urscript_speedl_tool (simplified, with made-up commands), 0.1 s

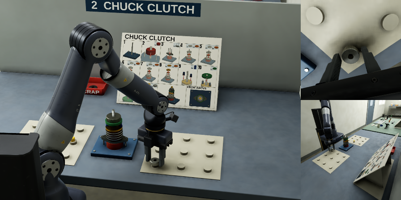R 12 988 1412, 0 100 0, 84 0 -55, 43. Base. Camera 1012, 0 47 88, 100 0 0

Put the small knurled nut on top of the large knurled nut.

speedl(in_tool([0.000, 0.000, 0.000, 0.00, 0.00, 0.00]), a=5)
rq_move(208)
set_base([0.000, 0.000, 0.00])
